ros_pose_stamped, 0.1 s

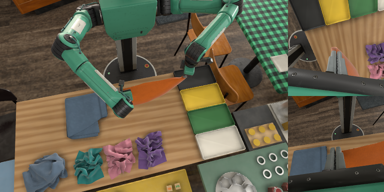R 567 -157 351, -76 0 -65, 0 100 0, 2. L 562 219 352, 0 0 -100, 90 -43 0, 2. Base. Camera 1035 -170 1293, -39 13 -91, 25 97 3
right_pose: {position: {x: 0.5667, y: -0.1570, z: 0.3506}, orientation: {x: -0.001, y: -0.909, z: -0.002, w: 0.416}}
right_gripper: {position: 0.0022}
left_pose: {position: {x: 0.5621, y: 0.2193, z: 0.3520}, orientation: {x: 0.845, y: 0.535, z: 0.001, w: 0.002}}
left_gripper: {position: 0.0018}
base: {forward: 0.0000, left: 0.0000, turn_left: 0.000}

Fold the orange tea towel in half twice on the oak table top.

right_pose: {position: {x: 0.5721, y: -0.1568, z: 0.2987}, orientation: {x: -0.001, y: -0.908, z: -0.002, w: 0.419}}
right_gripper: {position: 0.0000}
left_pose: {position: {x: 0.5675, y: 0.2204, z: 0.3009}, orientation: {x: 0.844, y: 0.536, z: 0.000, w: 0.000}}
left_gripper: {position: 0.0023}
base: {forward: 0.0001, left: 0.0000, turn_left: 0.000}
